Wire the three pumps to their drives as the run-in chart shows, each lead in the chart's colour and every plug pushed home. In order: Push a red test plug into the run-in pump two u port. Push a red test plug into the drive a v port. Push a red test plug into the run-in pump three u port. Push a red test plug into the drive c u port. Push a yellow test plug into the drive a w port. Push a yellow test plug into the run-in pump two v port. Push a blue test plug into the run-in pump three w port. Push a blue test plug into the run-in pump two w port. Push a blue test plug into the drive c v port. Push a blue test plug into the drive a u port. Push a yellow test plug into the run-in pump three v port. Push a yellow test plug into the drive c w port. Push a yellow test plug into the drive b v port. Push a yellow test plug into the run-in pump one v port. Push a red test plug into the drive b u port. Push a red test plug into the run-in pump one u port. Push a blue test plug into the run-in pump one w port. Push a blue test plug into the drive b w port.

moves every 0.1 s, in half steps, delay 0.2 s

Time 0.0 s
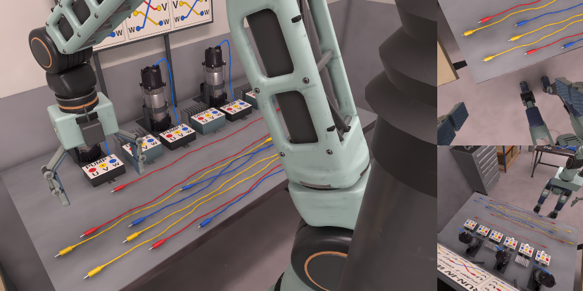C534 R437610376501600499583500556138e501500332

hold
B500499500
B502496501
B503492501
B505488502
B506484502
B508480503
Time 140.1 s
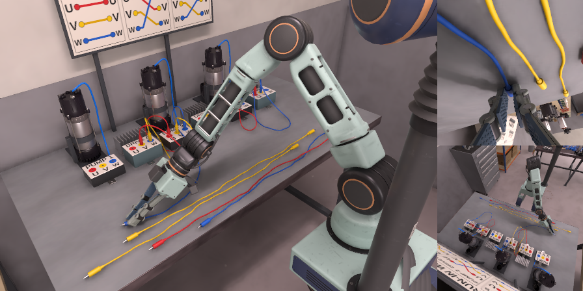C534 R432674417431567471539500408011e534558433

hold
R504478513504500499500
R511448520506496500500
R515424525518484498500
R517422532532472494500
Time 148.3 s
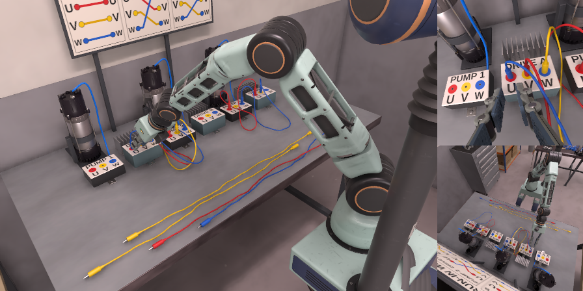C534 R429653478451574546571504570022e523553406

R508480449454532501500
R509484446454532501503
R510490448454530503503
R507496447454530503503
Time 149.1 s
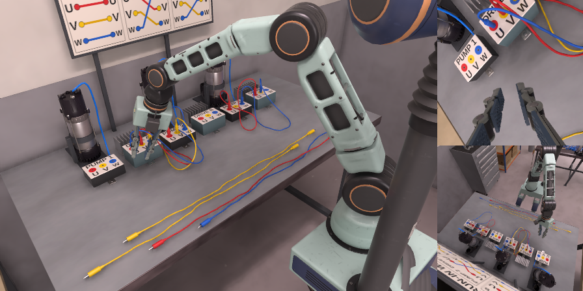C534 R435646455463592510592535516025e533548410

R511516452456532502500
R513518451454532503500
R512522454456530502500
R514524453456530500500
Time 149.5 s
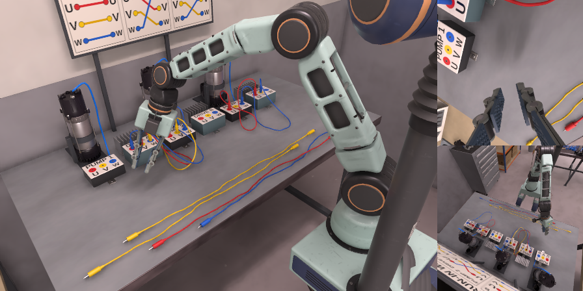C534 R438649444461591489591537482025e535548413

R513526451454530501500
R512526454456530502500
R513528456456532502500
R513532451456532502500
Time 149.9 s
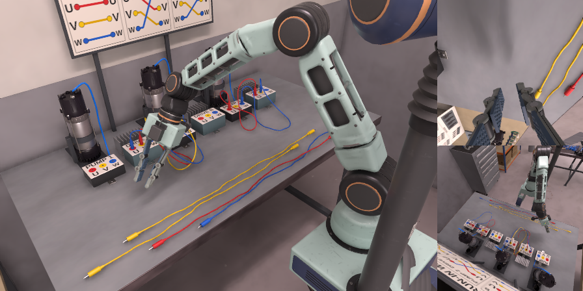C534 R440654433455584469583526451025e536548418

R515538444456530502500
R515542438461526503500
R515540438475518502500
R514534447487510500500
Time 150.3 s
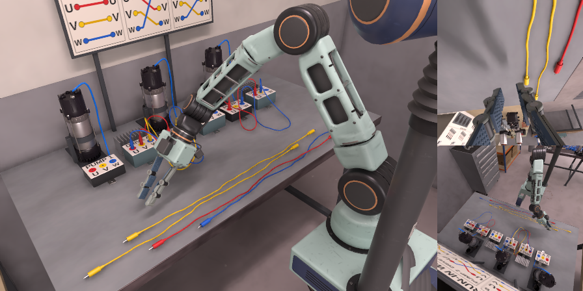C534 R443661422445571456568507427025e538550423

R508518472
hold
R500500500
hold
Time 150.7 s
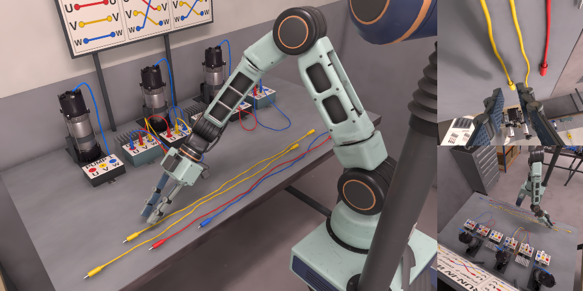C534 R445667413442567453563501422025e538552426

hold
R485504488
R470510474
R458520463
R454526463500498500500
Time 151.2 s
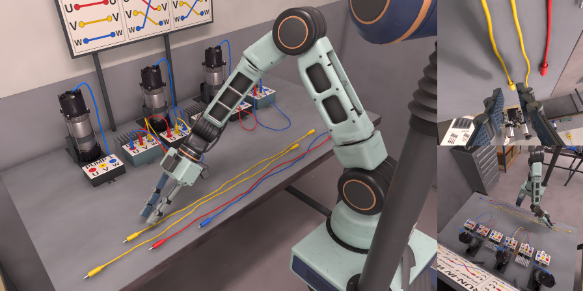C534 R444667412442567453563501423025e537552426

R468528473
R486524490
R497516499
R500510500
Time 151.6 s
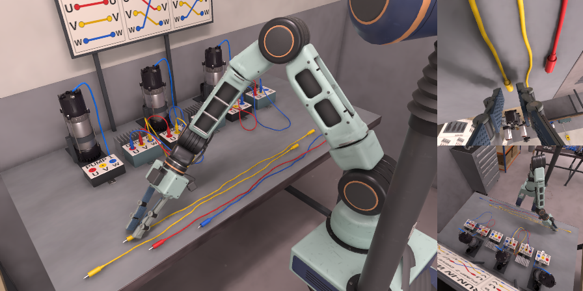C534 R436672405443567452565500424025e530557427

hold
hold
R500506500499500498475
hold
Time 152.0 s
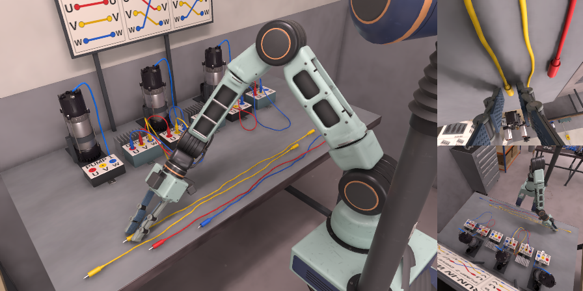C534 R435674405443567452564501423025e529558428

hold
hold
hold
hold
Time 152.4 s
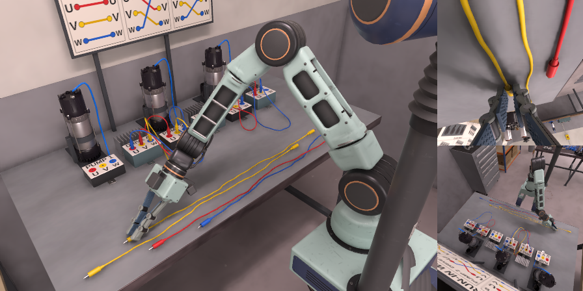C534 R436674404443567452565499424011e529558428

hold
hold
R502476518
R506444538504500501500
R519418557510494499500
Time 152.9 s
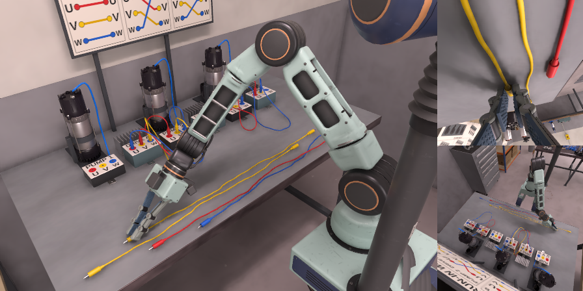C534 R436674404443567452565499424011e529558428

R535416573518488496500
R557436586521484495500
R573458598524484496500
R582478599524484496500
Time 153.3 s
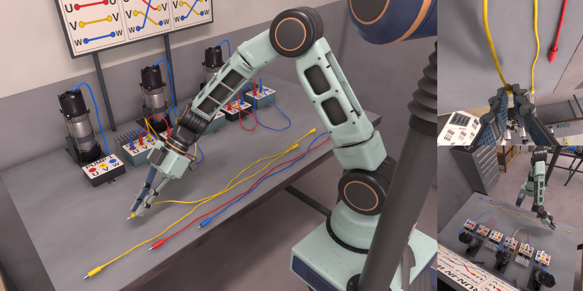C534 R439659416446571455567505426011e537550422

R588486599525482494500
R589490597525482494500
R589492597525484494500
R592492598525484494500
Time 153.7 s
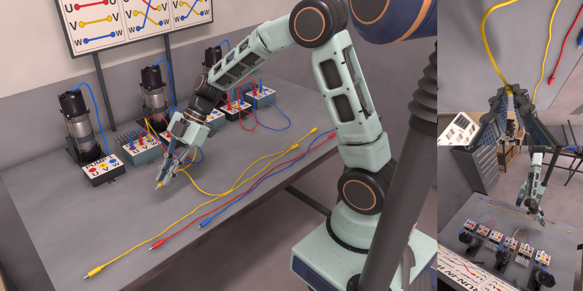C534 R456653437452580462576516437011e546545420

R592492598525482494500
R592492598525482494500
R592492598526484495500
R591490596526484495500
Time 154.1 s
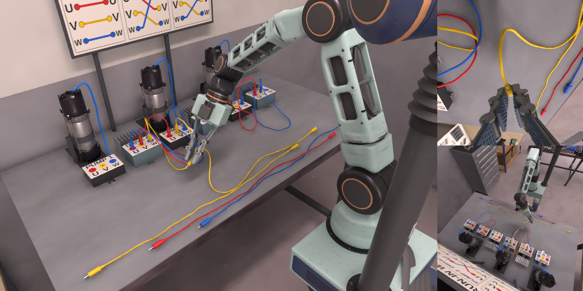C534 R476651458459587473584524451011e552543420

R591492594525484494500
R589492595525482494500
R591492594525484494500
R593492595528484495500
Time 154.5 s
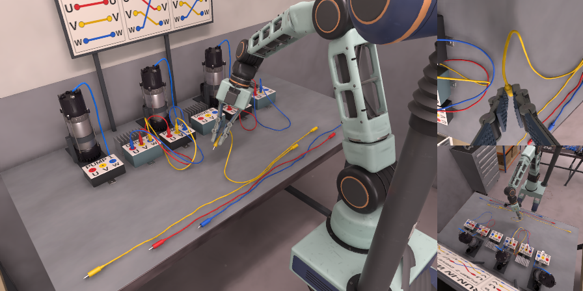C534 R495648479464592485590529466011e557542421

R593494593526484495500
R591492596526484495500
R591494594525484494500
R593492593527484493500
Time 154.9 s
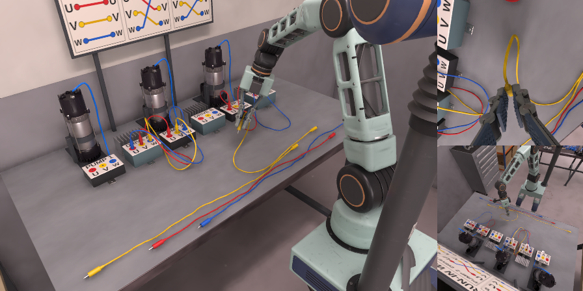C534 R515647499468595499594531484011e562543424

R592494591528484495500
R590494592526484495500
R592494591526484495500
R593494593526484495500
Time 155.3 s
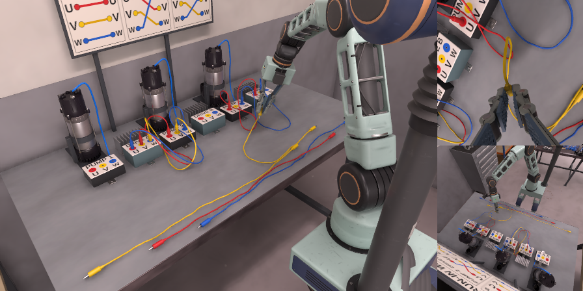C534 R535645520471595513596529502011e566545430

R591494594528484495500
R570492601528484495500
R541488602528484495500
R470484575526486495500
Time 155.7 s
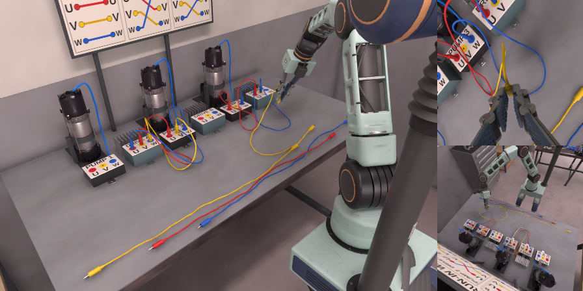C534 R555644540471592527595524519011e573549438

R405480543527486497500
R370478514526486495500
R366482503524484496500
R365490507524484496500
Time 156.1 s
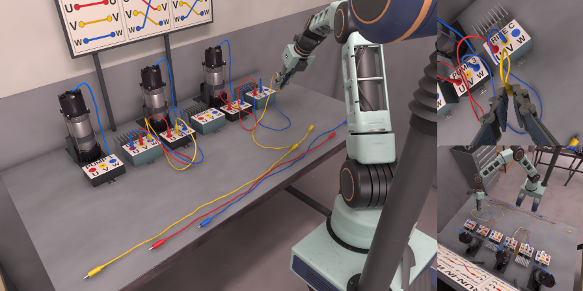C534 R551641557470586540592517534011e573554444

R374506519524484496500
R394540531523486499500
R424570536521488499500
R462582525515492499500
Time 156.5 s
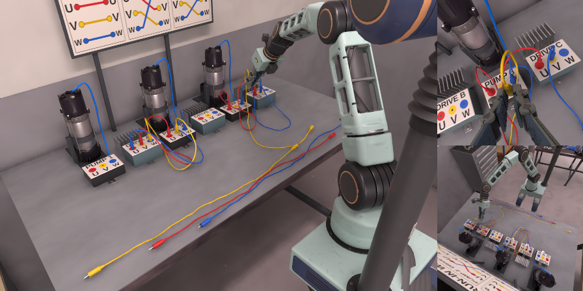C534 R523639559468580551588506547011e564553443

R486576509
R498546501
R502516499
hold
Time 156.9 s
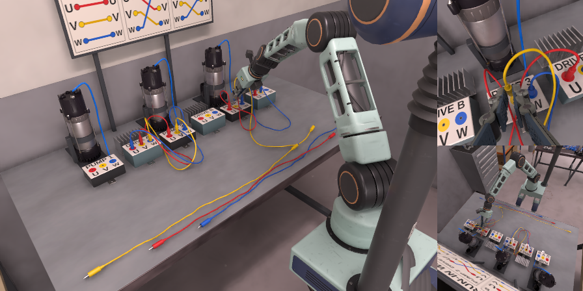C534 R512655564465574557585500552011e562561451

hold
hold
hold
hold
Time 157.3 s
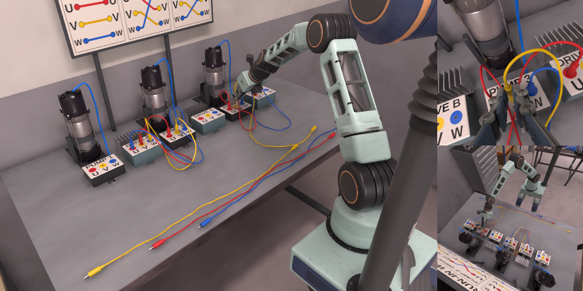C534 R513657564465574557585500552011e563561452

hold
hold
hold
hold
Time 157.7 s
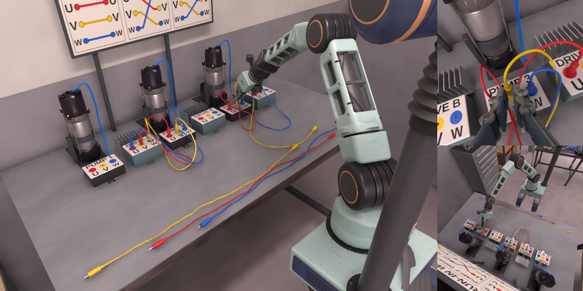C534 R513657564465574557585500552011e563561452

hold
hold
hold
hold
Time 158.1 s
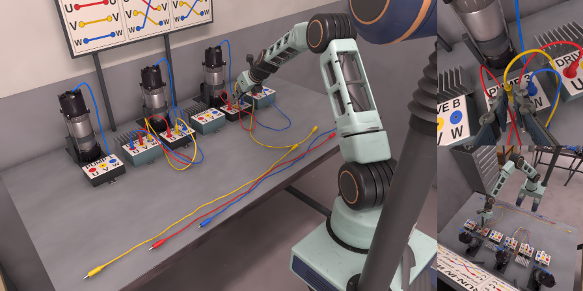C534 R513657564465574557585500552011e563561452

hold
hold
hold
hold
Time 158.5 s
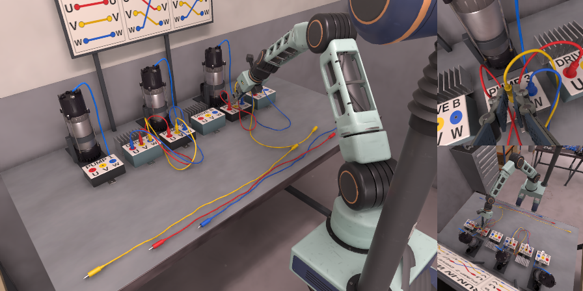C534 R513657564465574557585500552011e563561452

hold
hold
R500502500
R503506501
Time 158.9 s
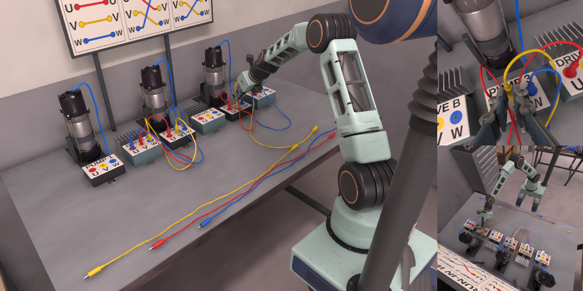C534 R513657564465574557585500552011e563561452

R504510501
R502512499
R500512500
R500510500
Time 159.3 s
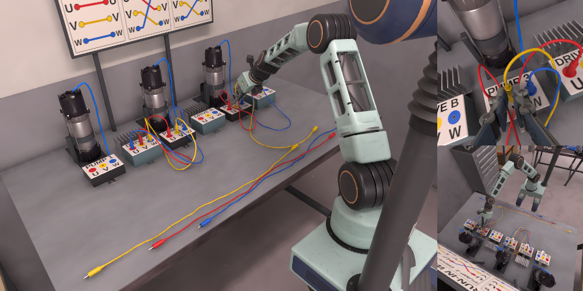C534 R513658564465574557585500552011e563562452

R500510500
R500510500
R499512498
R501514497
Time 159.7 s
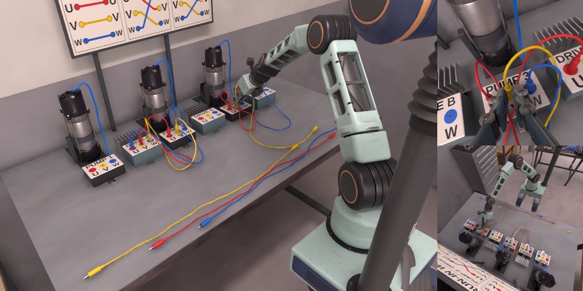C534 R513660564465574558585500552011e563563453

R501518497
R501522497
R501520496
R501524496
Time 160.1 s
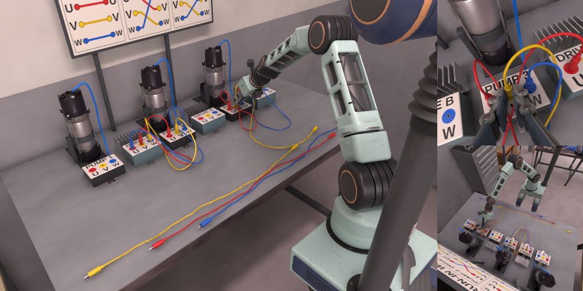C534 R513662564465573558585500552011e564563454

R501528496
R503532495
R502536493
R502536493
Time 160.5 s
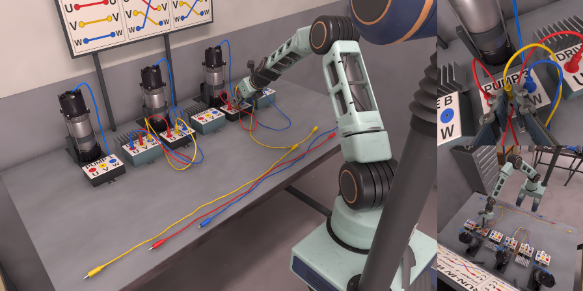C534 R513662564464572559585500552011e565564455

R502536493
R503542491
R503546491
R503552491
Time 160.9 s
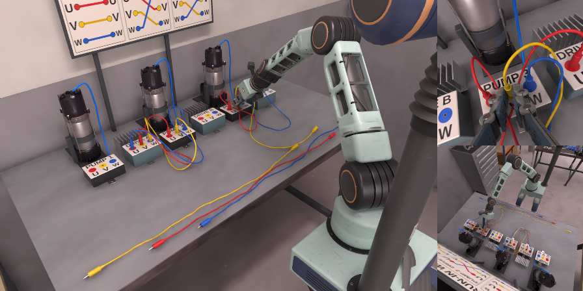C534 R513663564464572560585500552011e566564455

R503556491
R499506504497500499500
R499502504497500499500
hold
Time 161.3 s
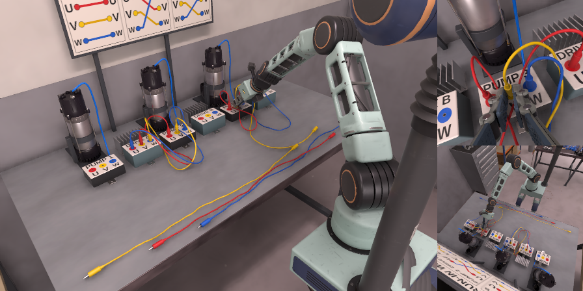C534 R513664564463570561585499552011e568565456

hold
hold
hold
R499506503
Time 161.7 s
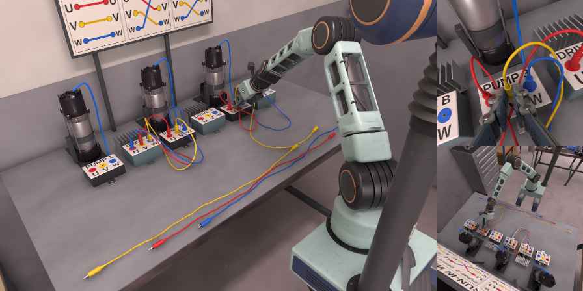C534 R513664564464571560585499552011e567564455

R499510503
hold
hold
R499502503
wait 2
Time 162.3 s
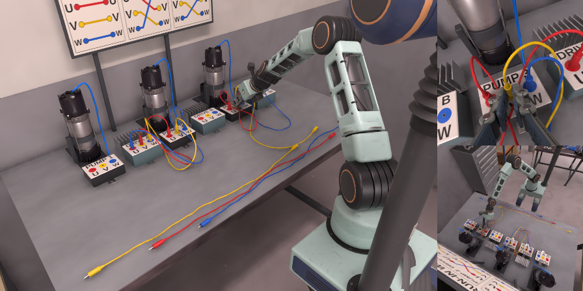C534 R513664564464571561585499552011e567564455

hold
R500500500
hold
hold
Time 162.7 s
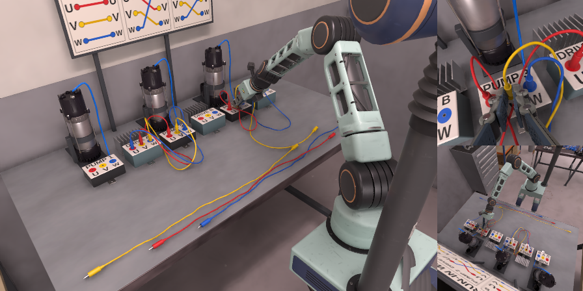C534 R513664564464571560585499552011e567564455

hold
R500500500500500500511
hold
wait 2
R503500495
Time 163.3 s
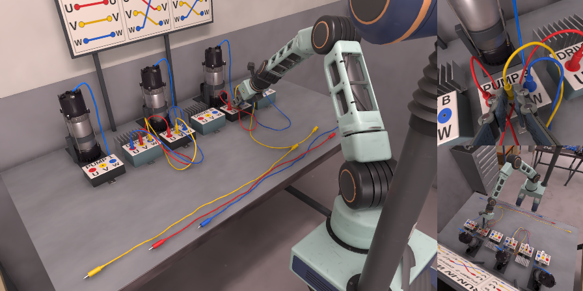C534 R513664564464571560585499552017e567564455

R516492473
R532478451501498497500
R545458440499486484500
R549448439496476470503
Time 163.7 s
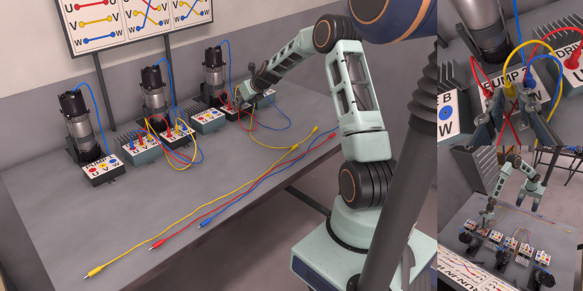C534 R514663562464571560585499552022e568562454

R546450455497470459500
R542462469495466455500
R539470476495466455500
R542474475495468455500
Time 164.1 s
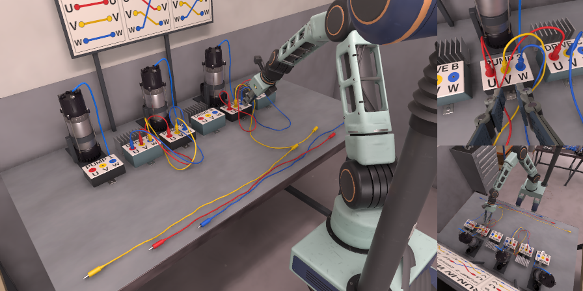C534 R524653550469578555575484564022e569551441

R544476475497466454500
R544486475497466454500
R544492475497468454500
R544498473497468454500
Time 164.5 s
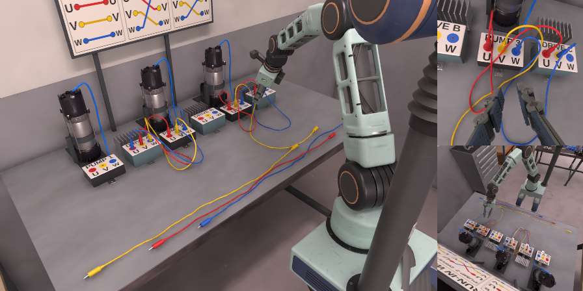C534 R534648544484587547547465581025e565548435

R543504471497466454500
R543510471495468455500
R542516473495468455500
R542518473497466454500
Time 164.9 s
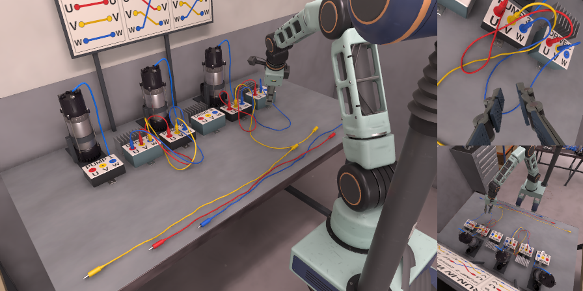C534 R543647538502590544512456589025e563546431

R544520473497466454500
R541522471498468456500
R541526471498468456500
R539528472497468454500
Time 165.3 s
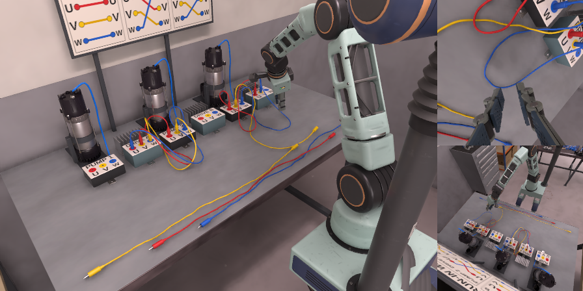C534 R553651532520587545475461588025e559545428

R541530471495468455500
R543532471495468455500
R549534469497466454500
R552538466499468458500
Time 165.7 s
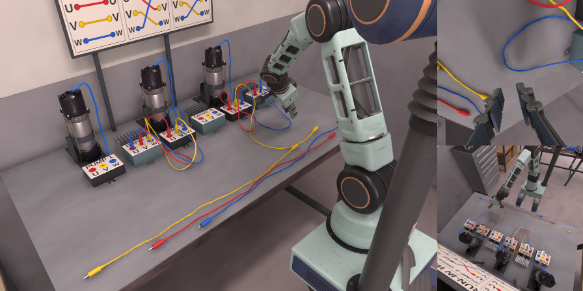C534 R561657526536579550443476579025e554545426

R554542465499478471500
R549538469499488484500
R530522482
hold
